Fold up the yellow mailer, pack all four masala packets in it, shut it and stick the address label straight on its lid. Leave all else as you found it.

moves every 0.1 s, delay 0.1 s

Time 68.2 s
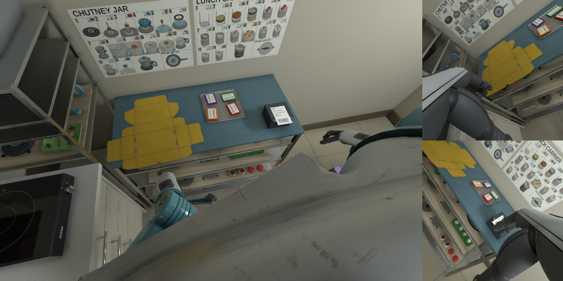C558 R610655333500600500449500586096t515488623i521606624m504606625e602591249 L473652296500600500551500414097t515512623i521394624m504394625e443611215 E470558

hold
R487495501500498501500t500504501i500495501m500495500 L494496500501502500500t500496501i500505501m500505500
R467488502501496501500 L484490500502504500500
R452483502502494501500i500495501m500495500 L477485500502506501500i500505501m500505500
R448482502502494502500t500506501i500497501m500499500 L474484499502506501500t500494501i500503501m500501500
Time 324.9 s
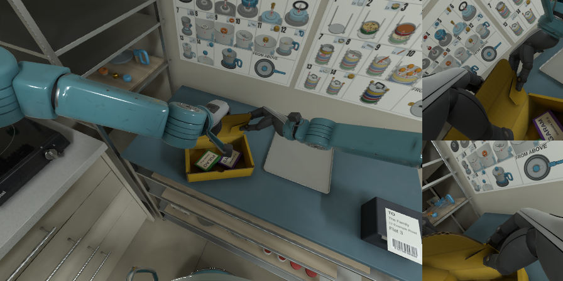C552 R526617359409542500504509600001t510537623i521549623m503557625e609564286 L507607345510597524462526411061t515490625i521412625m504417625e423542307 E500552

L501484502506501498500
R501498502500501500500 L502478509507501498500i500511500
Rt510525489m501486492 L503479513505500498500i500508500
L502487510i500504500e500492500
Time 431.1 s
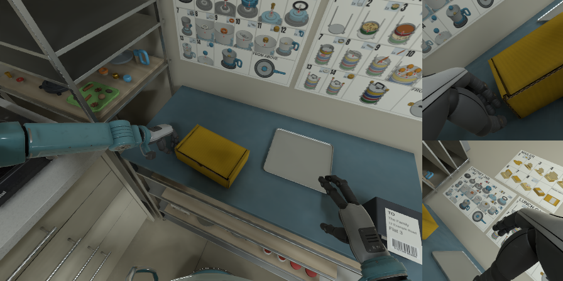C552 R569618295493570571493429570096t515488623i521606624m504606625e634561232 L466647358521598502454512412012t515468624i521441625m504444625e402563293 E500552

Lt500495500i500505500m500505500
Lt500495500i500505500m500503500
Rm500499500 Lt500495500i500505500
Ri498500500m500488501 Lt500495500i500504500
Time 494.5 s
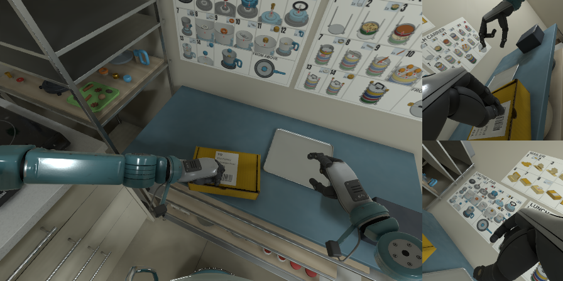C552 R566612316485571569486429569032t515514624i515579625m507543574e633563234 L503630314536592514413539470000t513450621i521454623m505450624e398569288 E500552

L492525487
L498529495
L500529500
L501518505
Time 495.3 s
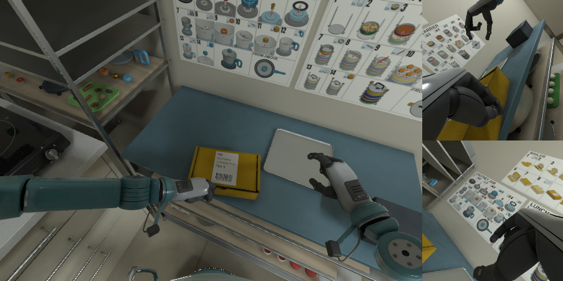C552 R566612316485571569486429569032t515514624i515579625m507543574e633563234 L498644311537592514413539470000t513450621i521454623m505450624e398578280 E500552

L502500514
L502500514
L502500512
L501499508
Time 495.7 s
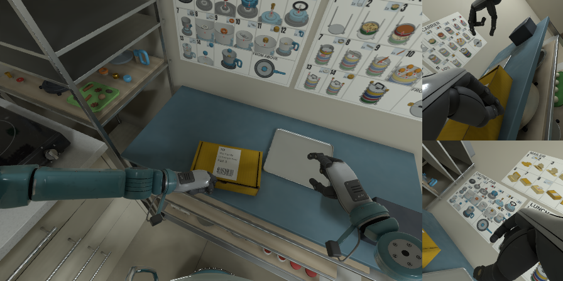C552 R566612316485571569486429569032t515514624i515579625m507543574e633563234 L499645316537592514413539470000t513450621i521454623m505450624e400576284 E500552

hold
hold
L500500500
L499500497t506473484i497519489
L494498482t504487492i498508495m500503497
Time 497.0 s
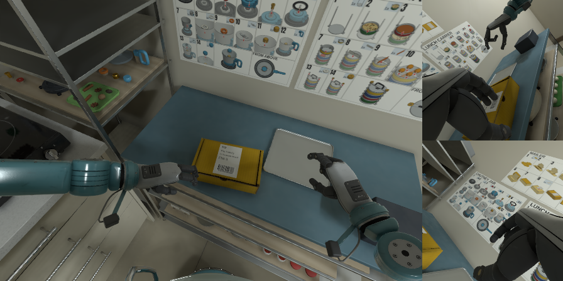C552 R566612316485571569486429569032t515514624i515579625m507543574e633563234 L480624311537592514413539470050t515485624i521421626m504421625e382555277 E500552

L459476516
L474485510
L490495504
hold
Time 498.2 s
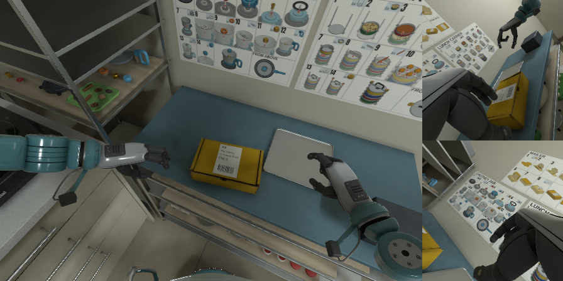C552 R566612316485571569486429569032t515514624i515579625m507543574e633563234 L464614316537592514413539470051t515486624i521421625m504421625e377536274 E500552

hold
hold
hold
hold
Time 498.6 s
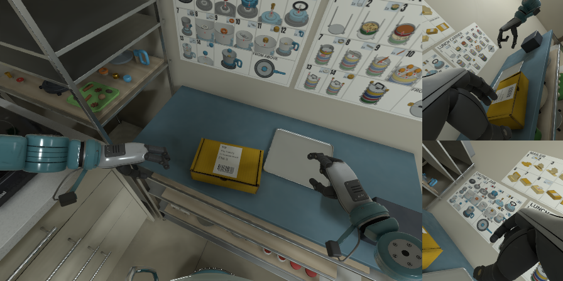C552 R566612316485571569486429569032t515514624i515579625m507543574e633563234 L464614316537592514413539470051t515486624i521421625m504421625e377536274 E500552

done
